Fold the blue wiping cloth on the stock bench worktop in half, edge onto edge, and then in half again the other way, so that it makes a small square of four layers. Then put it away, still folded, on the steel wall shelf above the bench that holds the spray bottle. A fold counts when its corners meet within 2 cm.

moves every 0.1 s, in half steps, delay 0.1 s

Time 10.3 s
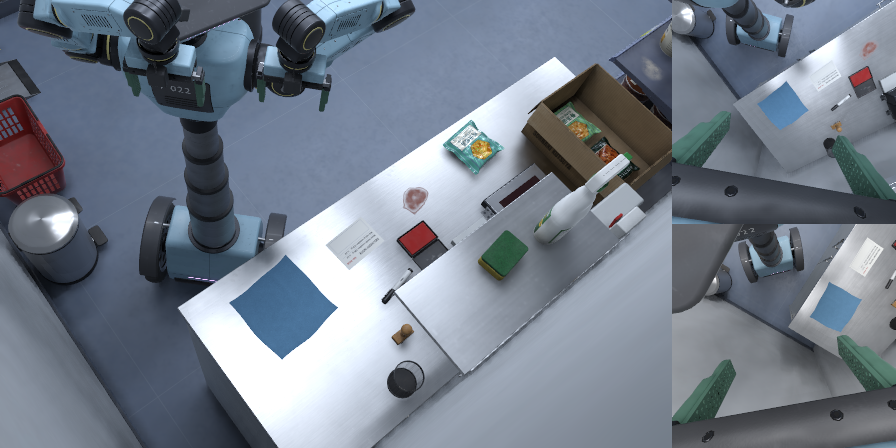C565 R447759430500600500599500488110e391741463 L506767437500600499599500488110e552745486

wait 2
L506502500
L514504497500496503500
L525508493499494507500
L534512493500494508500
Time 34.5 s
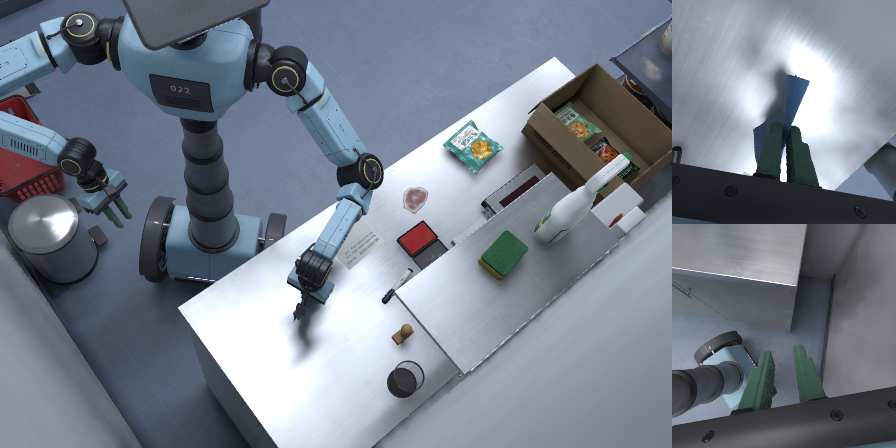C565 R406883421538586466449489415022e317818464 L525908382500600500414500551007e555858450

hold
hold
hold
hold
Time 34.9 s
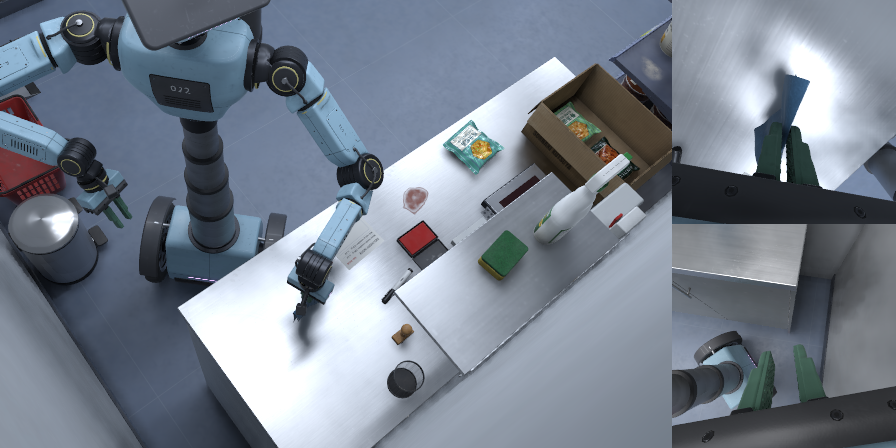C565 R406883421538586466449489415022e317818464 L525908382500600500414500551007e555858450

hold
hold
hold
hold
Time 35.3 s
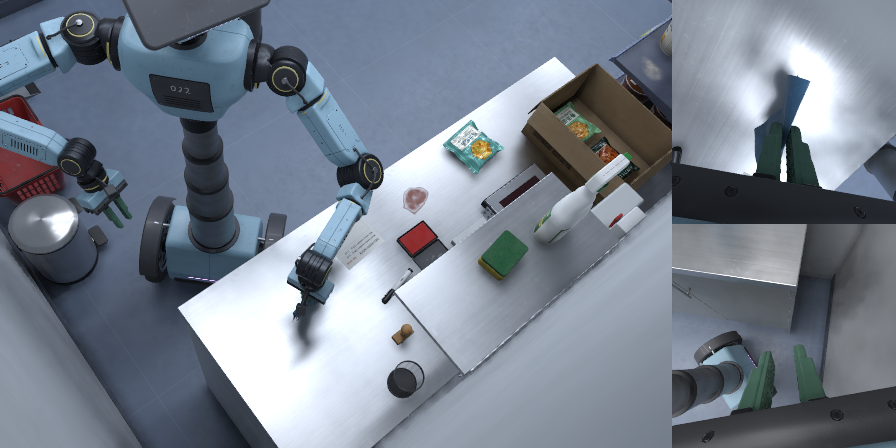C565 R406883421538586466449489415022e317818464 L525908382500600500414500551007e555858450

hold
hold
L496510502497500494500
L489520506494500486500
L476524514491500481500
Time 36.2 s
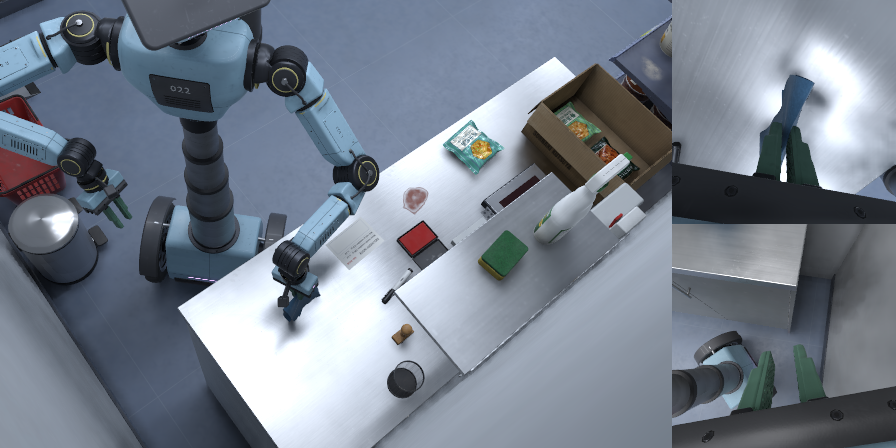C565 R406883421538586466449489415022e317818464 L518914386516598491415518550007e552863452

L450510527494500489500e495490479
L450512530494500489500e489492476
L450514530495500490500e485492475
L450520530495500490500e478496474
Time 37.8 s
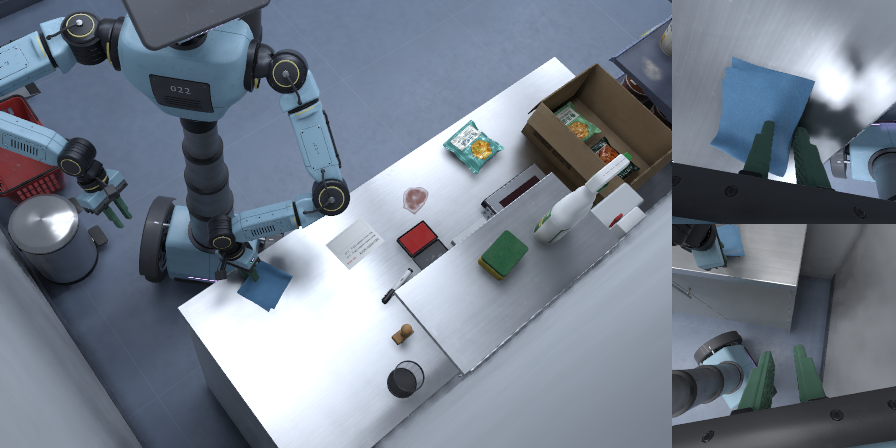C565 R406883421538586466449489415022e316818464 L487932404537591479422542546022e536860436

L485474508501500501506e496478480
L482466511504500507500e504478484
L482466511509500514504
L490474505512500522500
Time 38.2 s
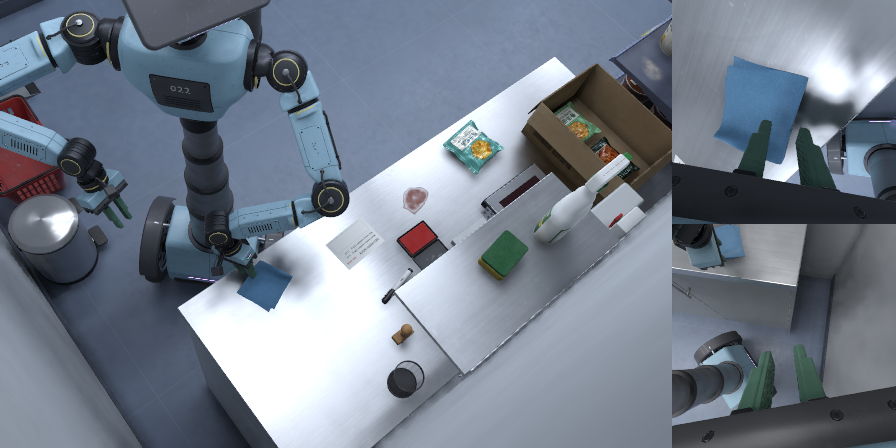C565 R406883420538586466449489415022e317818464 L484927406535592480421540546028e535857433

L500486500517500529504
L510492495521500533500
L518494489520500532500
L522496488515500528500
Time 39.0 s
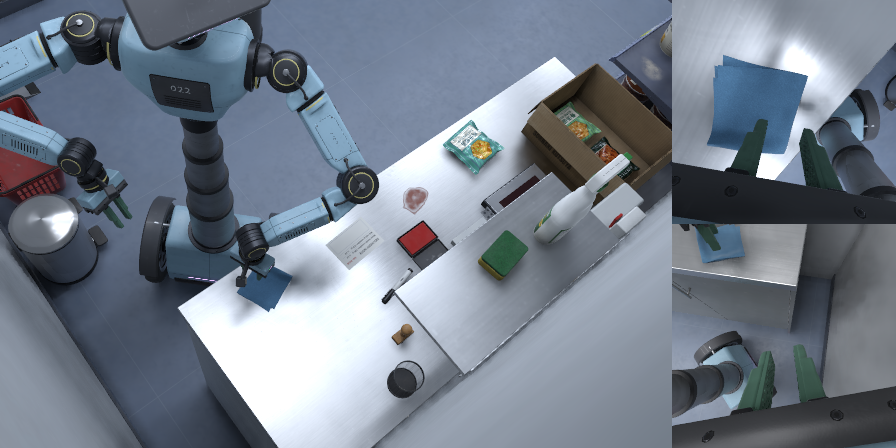C565 R406882421538586466449489415022e317818464 L487922404500600500414500550036e551850439

hold
L501500501500500500497
hold
hold
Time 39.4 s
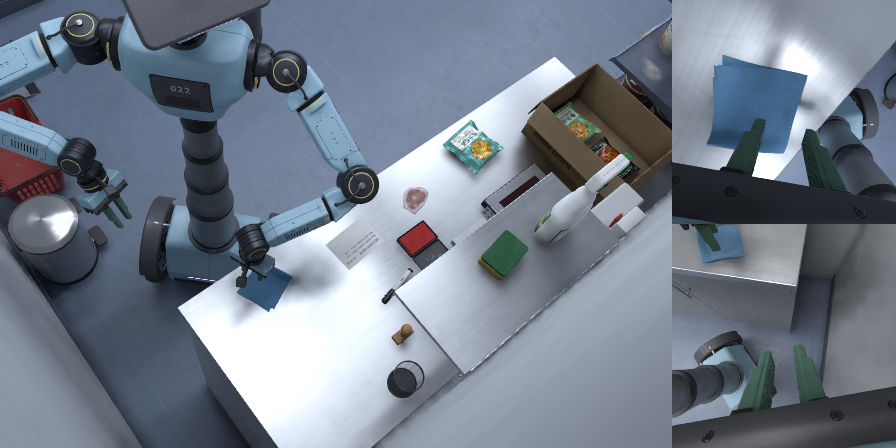C565 R406883421538586466449489415022e317818464 L487922404500600501414500550040e551850438

hold
L496522504
L493542507
L495550506
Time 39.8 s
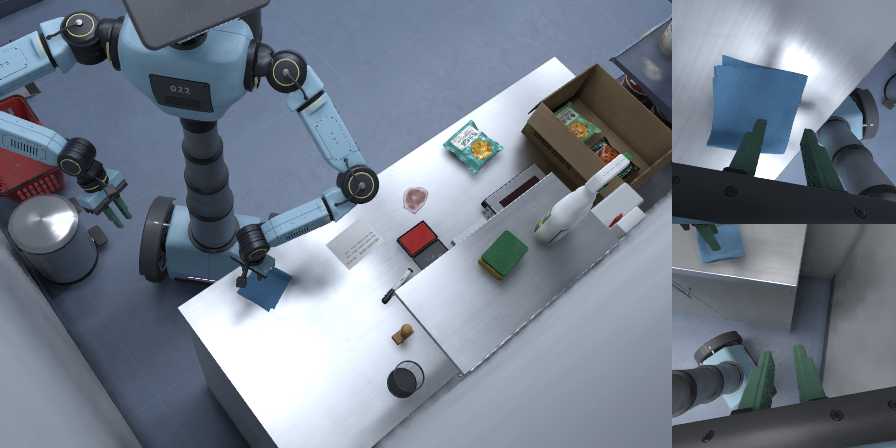C565 R406882421538586466449489415022e317818464 L487924404500600500414500550038e551850439

L499546499
L501540499
L501530501500500500494
L503516500
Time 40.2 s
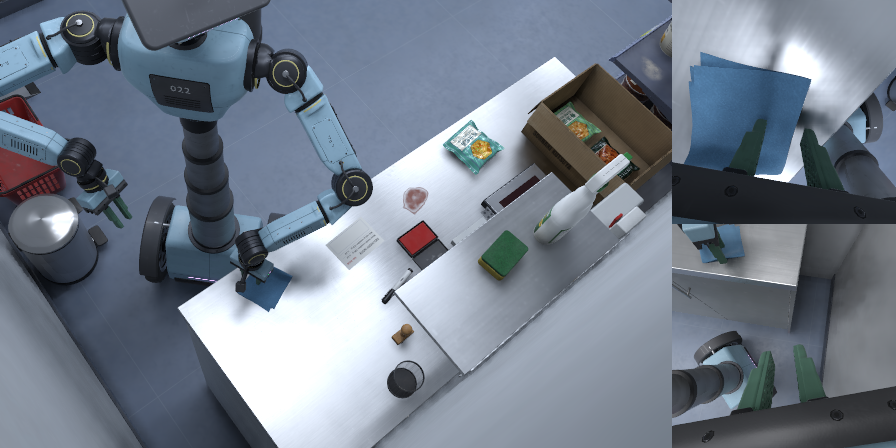C565 R406883421538586466449489415022e317818464 L487934405500600501414500550038e548855440

L506504497500500500490
L506504497
L507504496500500500492
L510502495
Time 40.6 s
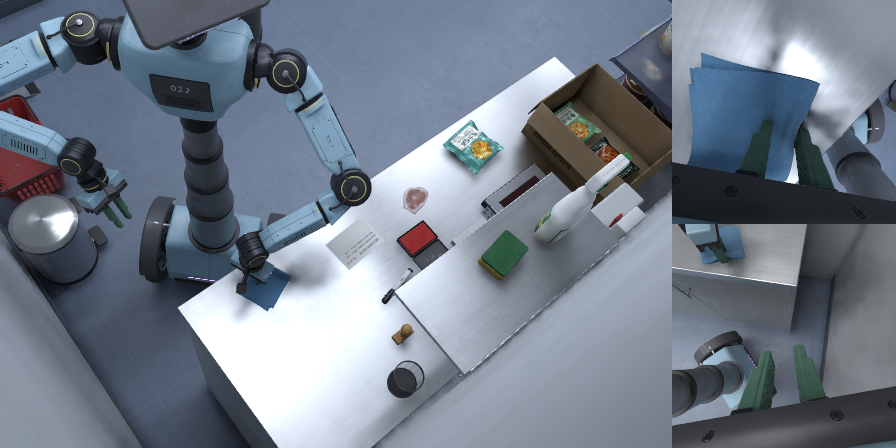C565 R406882421538586466449489415022e317818464 L487935404500600501414500551026e548855440

L508502497500500500494
L508502497
L508502497500500500496
L508502497
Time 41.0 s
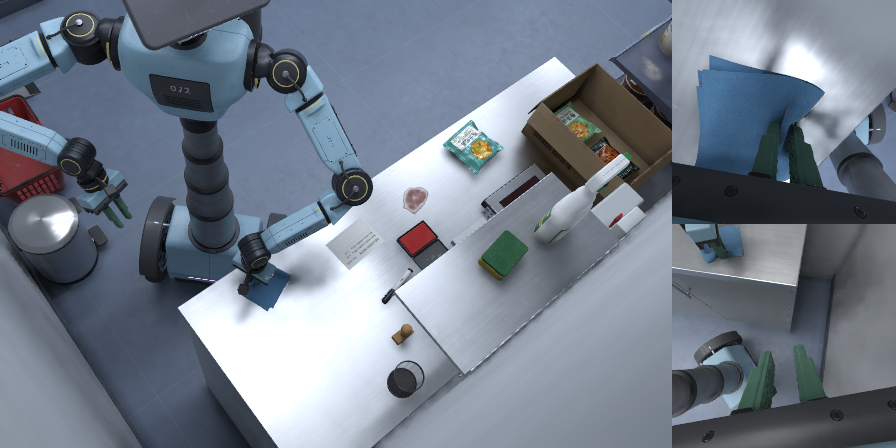C565 R406883421538586466449489415022e317818464 L489935403500600500414500550012e549855440

L506502497500500500495
L506500497
hold
L503498500
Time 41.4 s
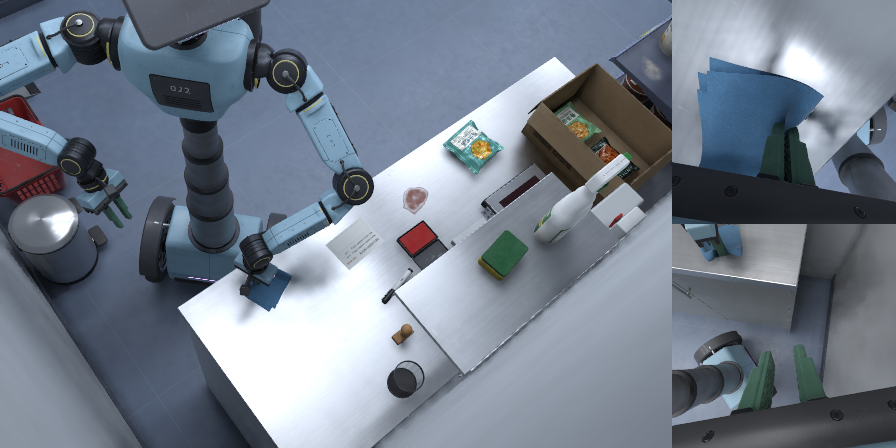C565 R406883421538586466449489415022e317818464 L490935403500600500414500551003e549854440

L500494500
L506482497
L511466494
L518448489
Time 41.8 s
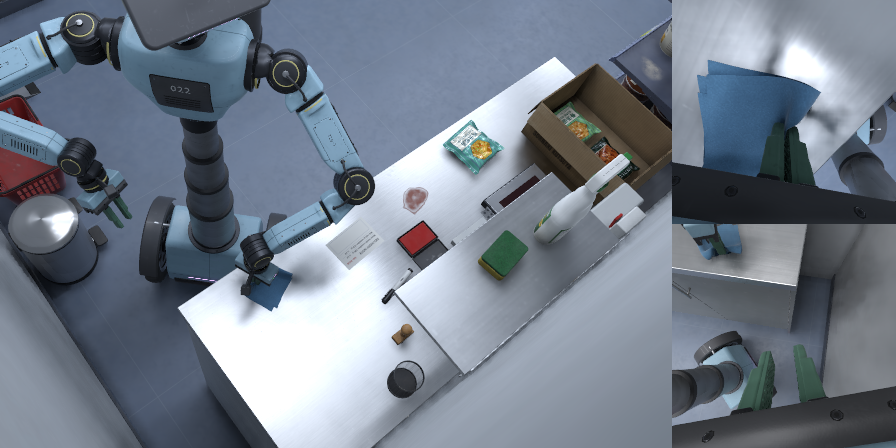C565 R406883421538586466449489415022e317818464 L491933402500600500414500550003e550853440

L522436485
L525432485
L526434483
L528434482
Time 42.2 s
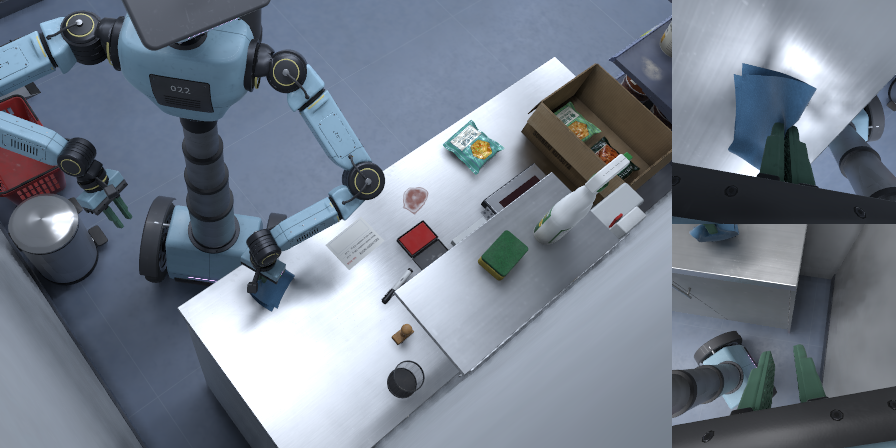C565 R406882421538586466449489415022e317818464 L495921400500600500414500550003e555847440

L526436483
L524446486
L517462491
L510480495
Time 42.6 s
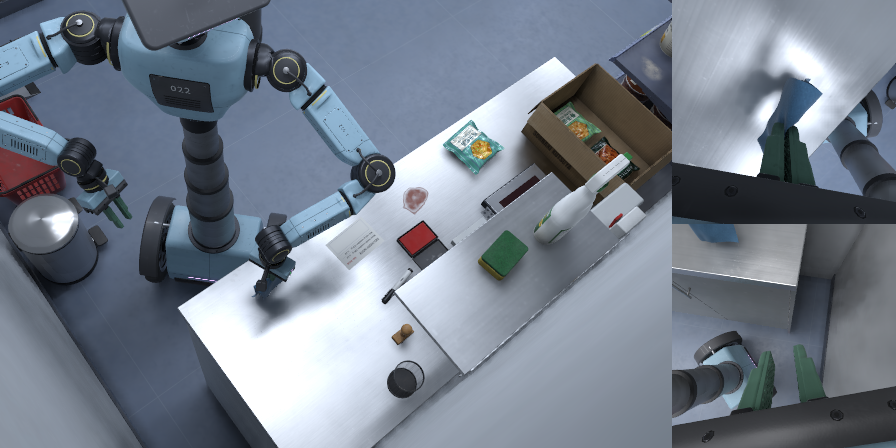C565 R406883421538586466449489415022e317818464 L501907396500600500414500551003e560840441

L504494498
hold
hold
hold
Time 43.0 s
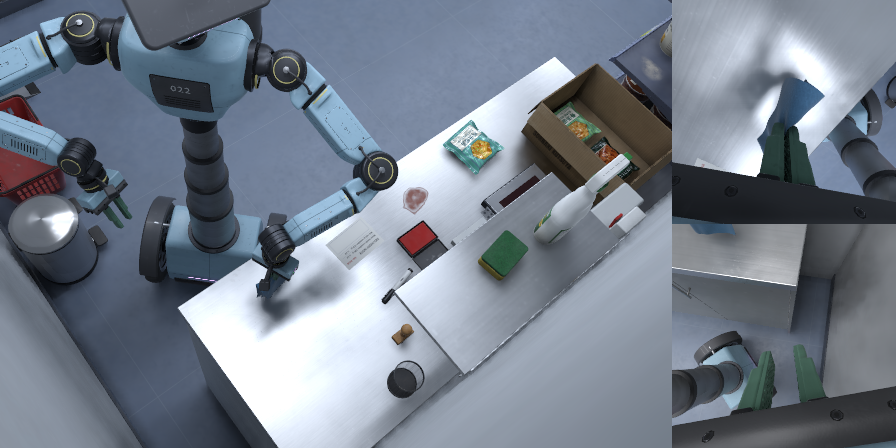C565 R406883421538586466449489415022e317818464 L502904396500600500414500550003e561839441

hold
hold
hold
hold
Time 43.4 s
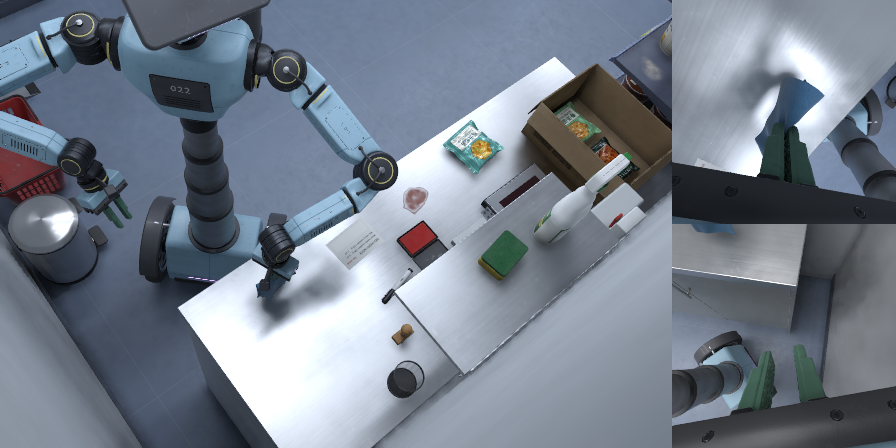C565 R406883421538586466449489415022e317818464 L502905396500600500414500550003e561839441

hold
L513478498499502499500
L527452498496504496500
L539426496494506492500
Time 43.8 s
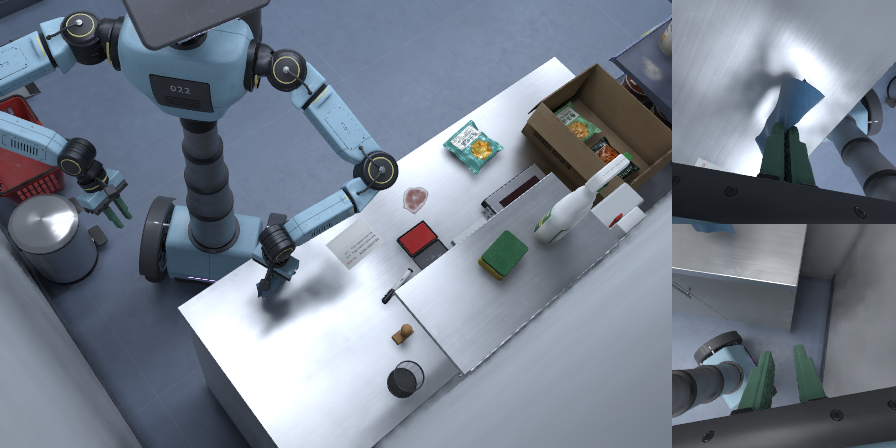C565 R406883420538586466449489415022e317818464 L503903396501600500414501551003e562838441

L548412495493508490500
L555408494491510489500
L558410496491510489500
L559410498491508489500
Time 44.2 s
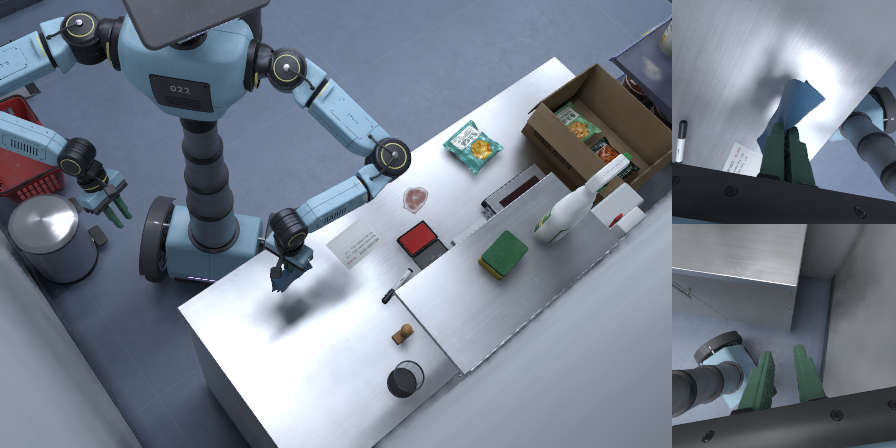C565 R406883421538586466449489415022e317818464 L513885395507600493417509556003e568829445

L559408495491508489500
L561408494492508488500
L559410495492510488500
L559408492490510488500
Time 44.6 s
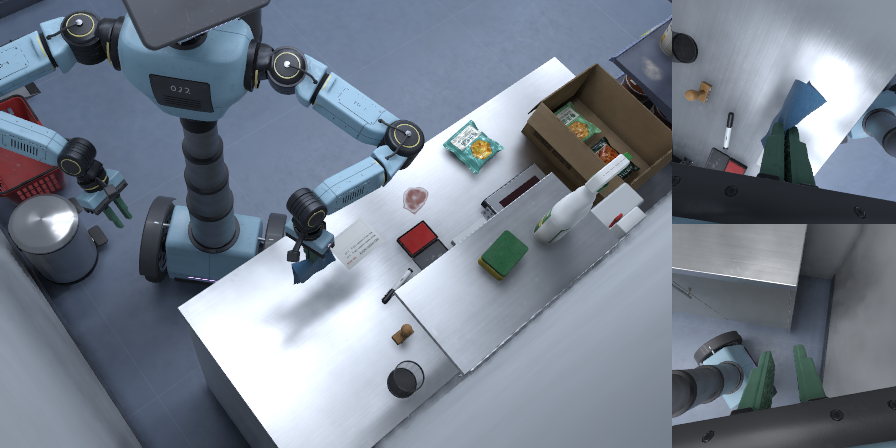C565 R406883421538586466449489415022e317818464 L526865394514598486422520560003e574820451

L561406491490510488500
L562406489490510488500
L560408488490508488500
L559408489490508488500
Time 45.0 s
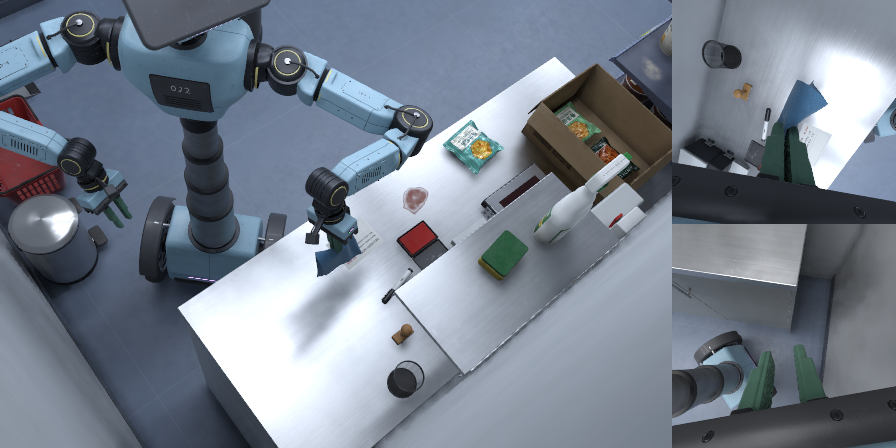C565 R406883421538586466449489415022e317818464 L539845392521595477429531564003e577813456

L559408492490510488500
L561410491490510488500
L562414489488510486500
L562412489488510486500e502480510
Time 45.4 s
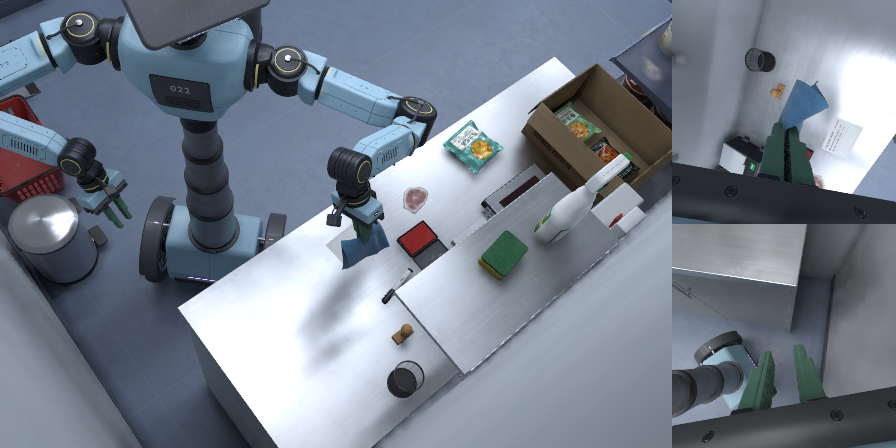C565 R406883421538586466449489415022e317818464 L552825390528591468437542566003e579809459

L559408489488510486500e500478503
L556404487488508486500e494474492
L552404480485504486500e492474488
L545406466484502485500e486472476
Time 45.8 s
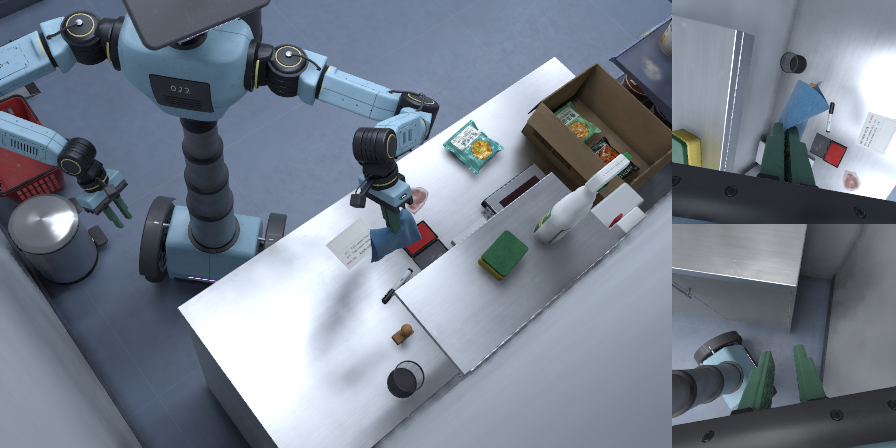C565 R406882421538586466449489415022e317818464 L565805388533585459446553566003e579804460

L541410450484502485500e477472460
L539418438481500485500
L543428428481500485500
L554452419481500485500
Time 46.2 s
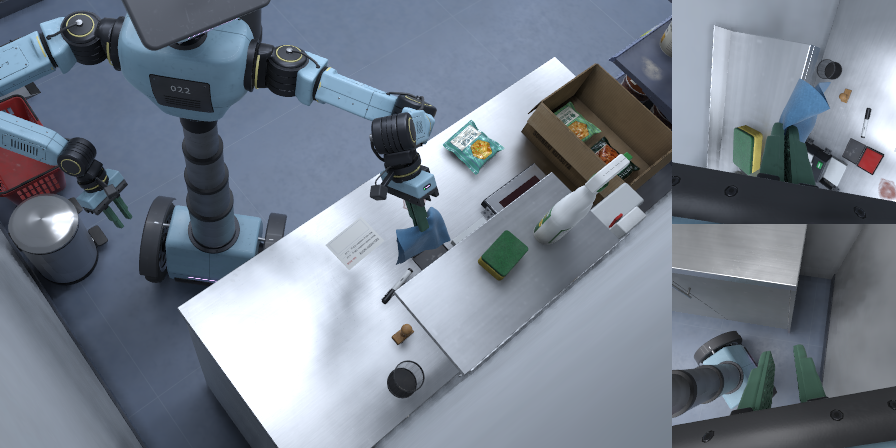C565 R406883421538586466449489415022e317818464 L575785378541576449453565559003e575798452

L563478414483500486500
L569494411484500488500
L569498408485500489500
L568498410487500491500
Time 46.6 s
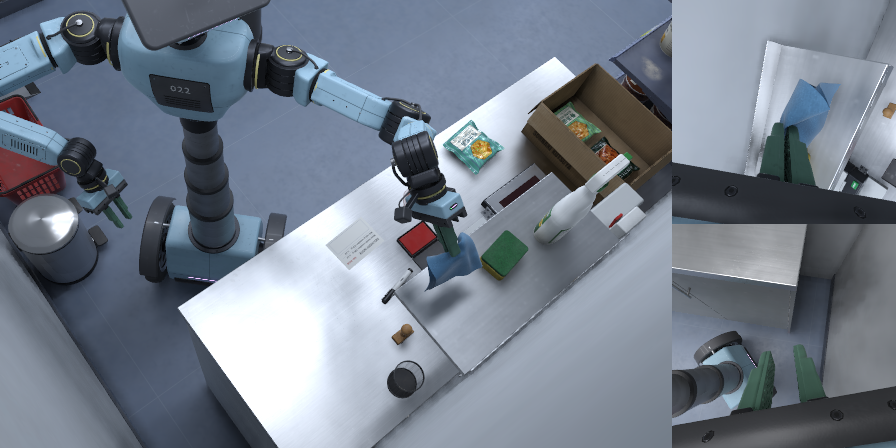C565 R406882421538586466449489415022e317818464 L588779360547566441459575552003e570795445

L565502413488500492500
L559522416493500493500
L551542427494500495500
L523548467
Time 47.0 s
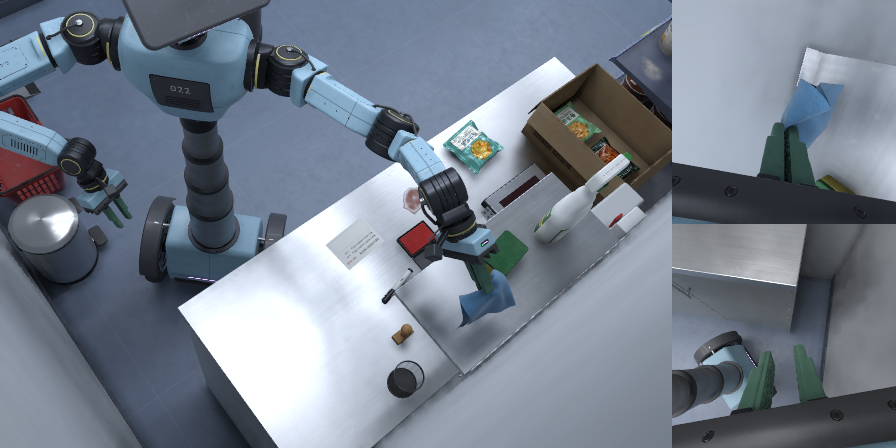C565 R406882421538586466449489415022e317818464 L602780342550560437463580547003e560791436

L496546507
L483546530
L477546533
L473546529
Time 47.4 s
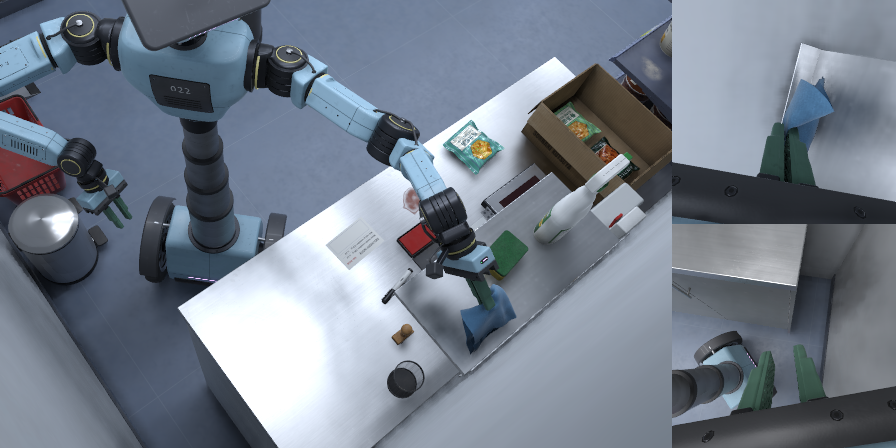C565 R406883421538586466449489415022e317818464 L604790341552557436465582545003e565798438

L470544529
L469538534
L470534538
L470532541
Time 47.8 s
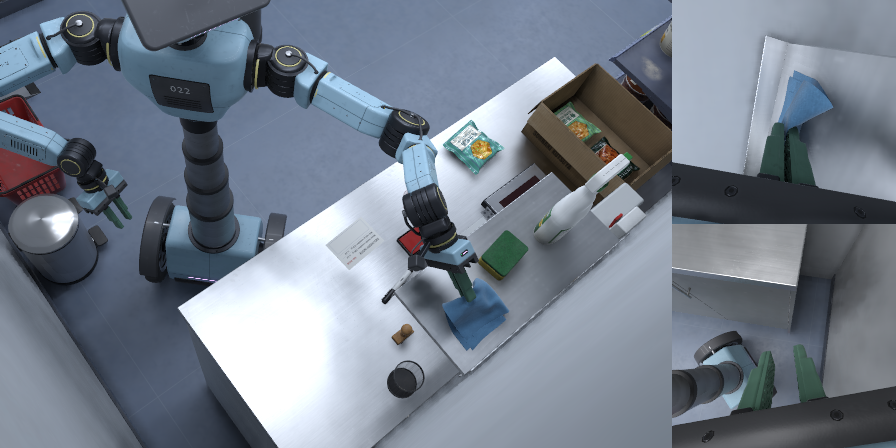C565 R406883420538586466449489415022e317818464 L598798348551557436465582545003e572805448

L469530539501500501500
L473524532
L481516523
L491510513
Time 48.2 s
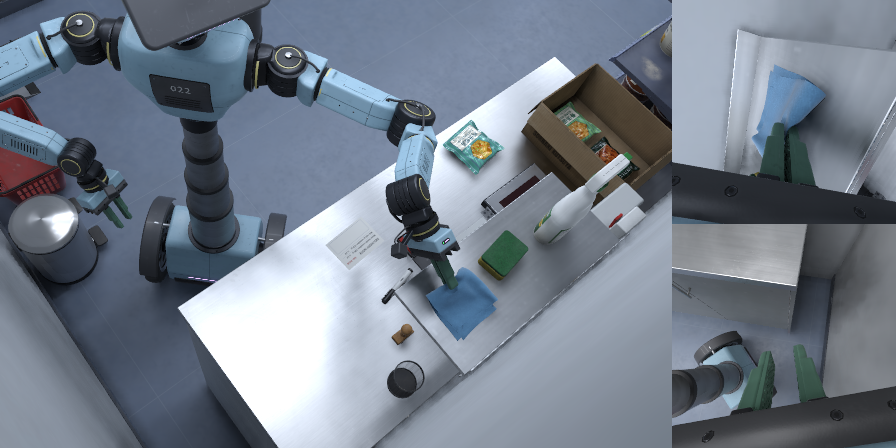C565 R406883421538586466449489415022e317818464 L591804356551557436464582545003e577807456

L497504503
hold
hold
hold
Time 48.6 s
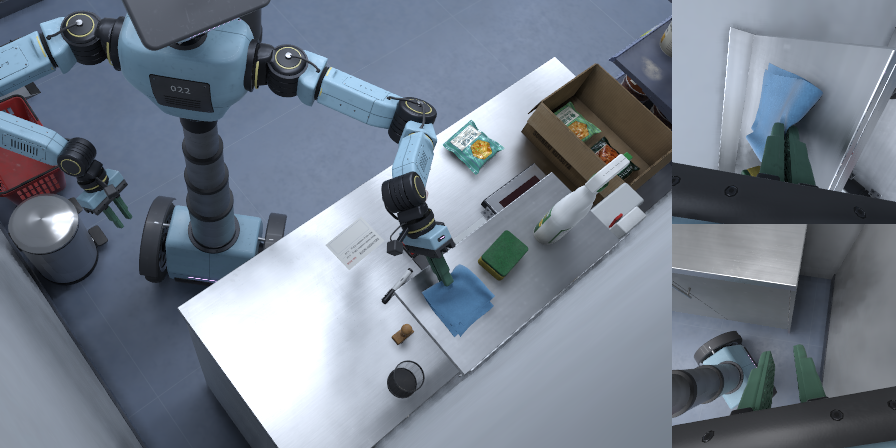C565 R406883421538586466449489415022e317818464 L590806357551558436464581545003e578807457

L499500501506500505500
L499502501515500511500
L499504501522500518500
L494506503529500522500
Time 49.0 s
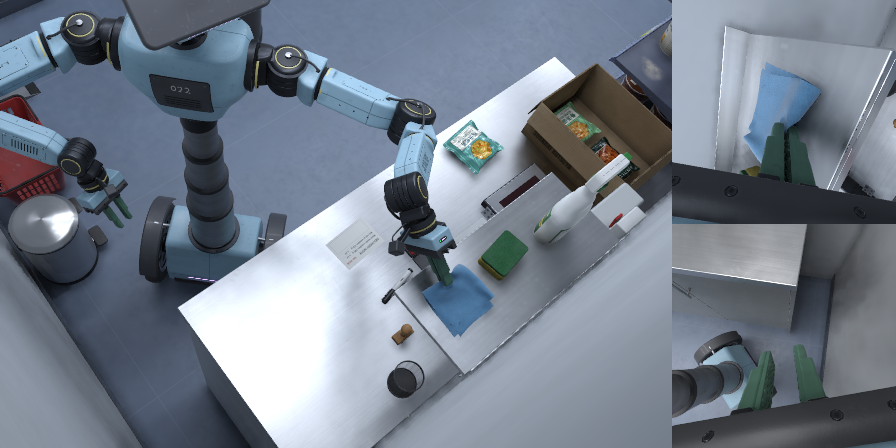C565 R406882421538586466449489415022e317818464 L590806358549563439461578549003e577807455

L493506504531500523500
L493504504531500523500
L495504506531500523500
L493504504531498523500
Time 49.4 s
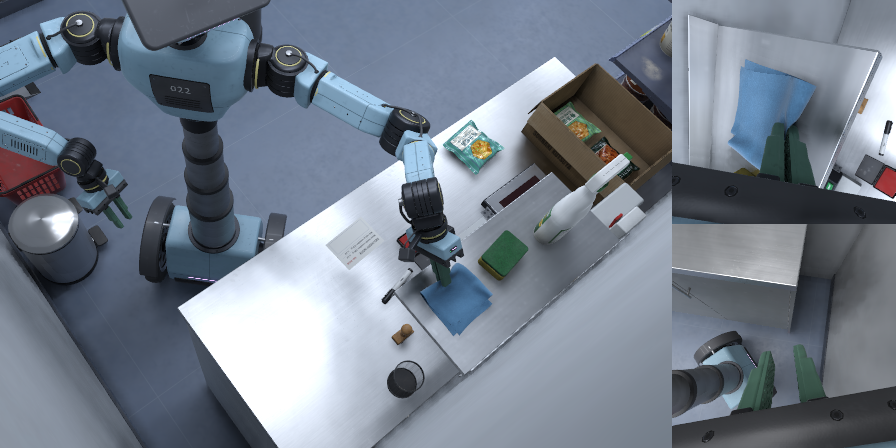C565 R406883421538586466449489415022e317818464 L589807358536582455449557564003e571803445

L493504504531498523500
L493502504531500523500
L495502506525500520500
L495502506517500514500
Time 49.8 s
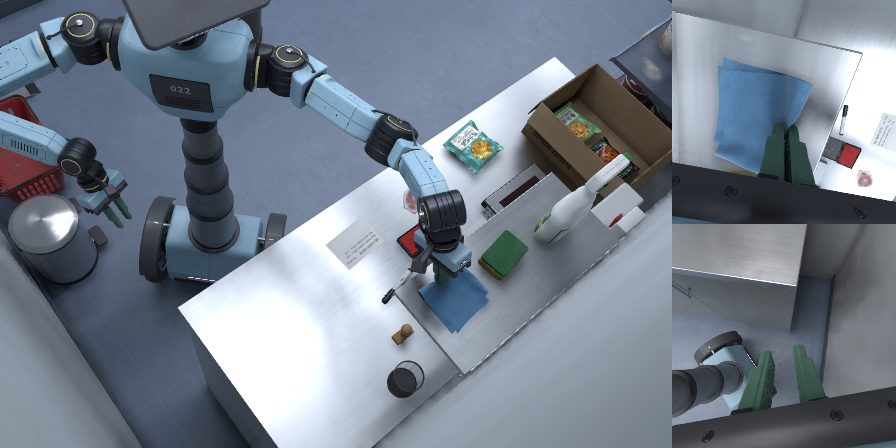C565 R406883420538586466449489415022e317818464 L587808359520595476441531574003e560794435

L499502504510500507500
hold
L500500500
hold
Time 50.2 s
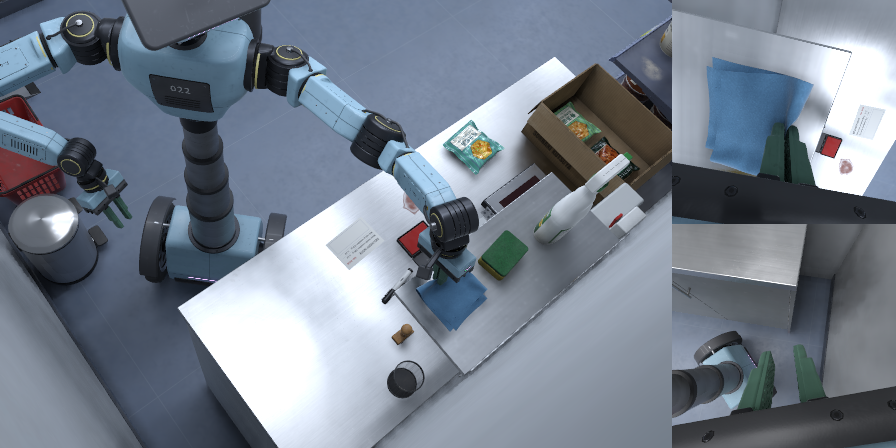C565 R406883421538586466449489415022e317818464 L587808360513598484439520577003e553788430

L500500500500500500514
L499500501500500500508
L496498504500500500515
L496498507
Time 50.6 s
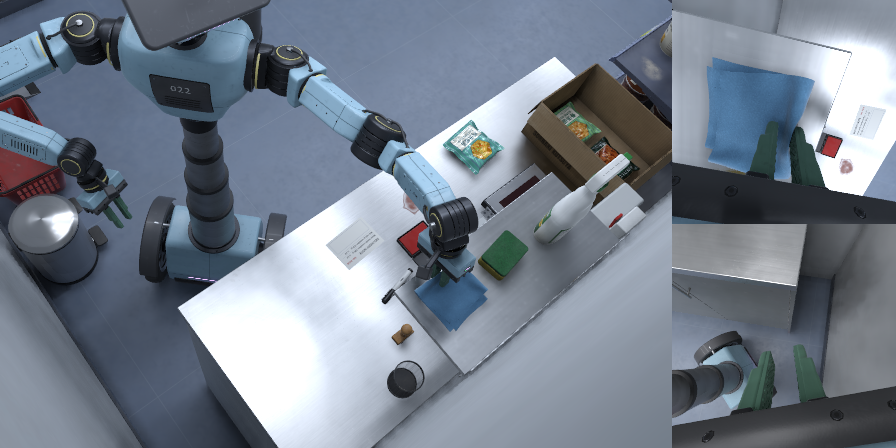C565 R406883421538586466449489415022e317818464 L586808360513598484439521577017e554788430

L496494507
L495484509
L492474512
L489468515
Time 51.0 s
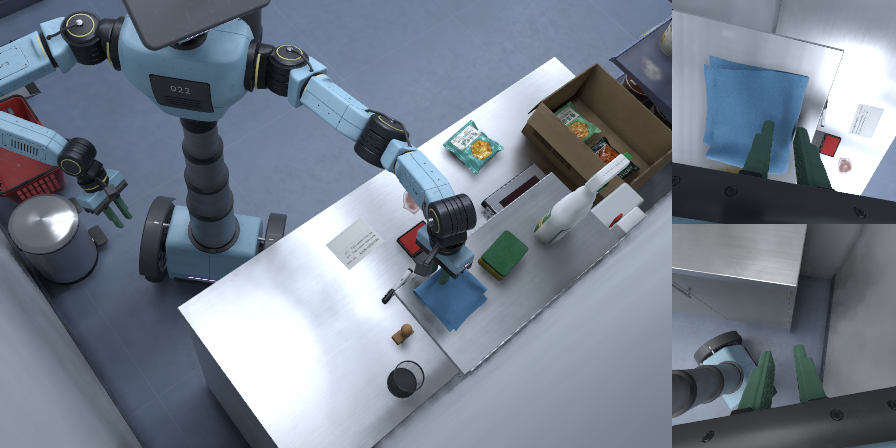C565 R406883421538586466449489415022e317818464 L585806362513598484439521577023e555789432

L490468510499500499500
L505472488490500493500
L521476462481500485500
L531480449477500481500
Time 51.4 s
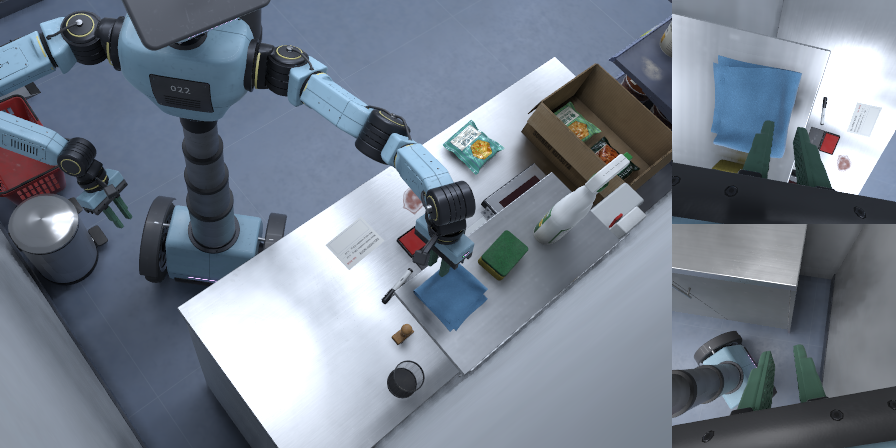C565 R406882421538586466449489415022e317818464 L584799363515597481440525576023e555787432

L532484448475500480500
L533492446475500480500
L533500446477500481500
L531508447477500484500
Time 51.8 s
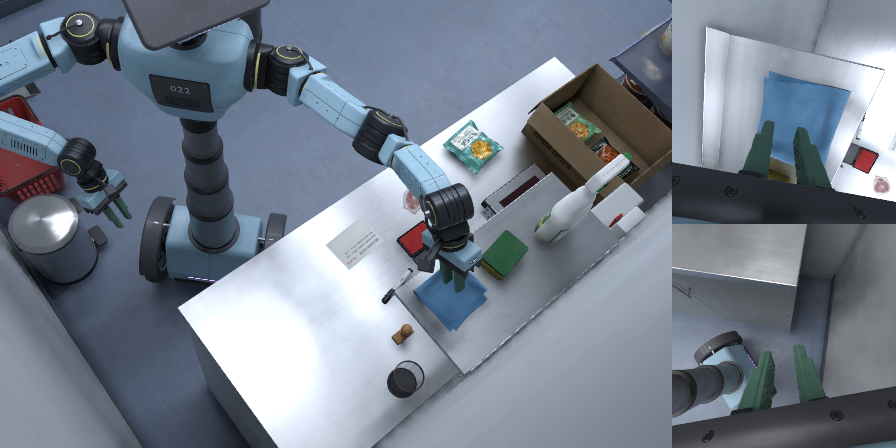C565 R406883421538586466449489415022e317818464 L591796352529589465445546570023e554786431

L528516452480500484500
L521518462484500488500
L515516473488500492500
L508508486493500496500
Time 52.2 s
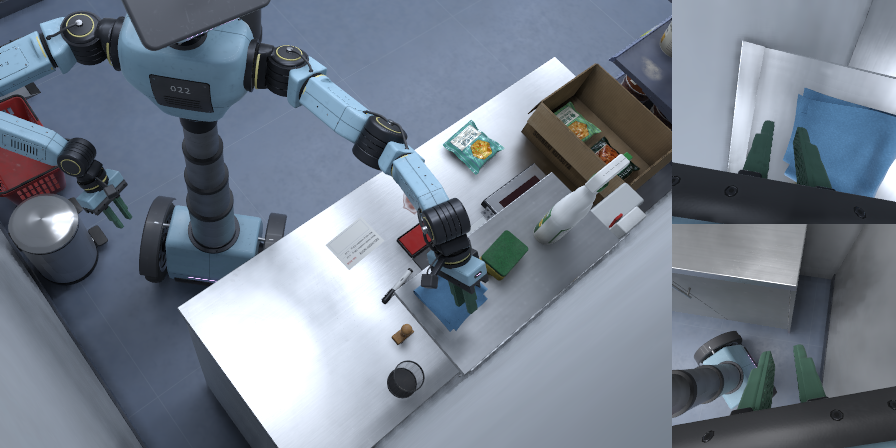C565 R406883420538586466449489415022e317818464 L597799342538579453451561562023e554790430

L504504496497500497500
hold
hold
L506510497
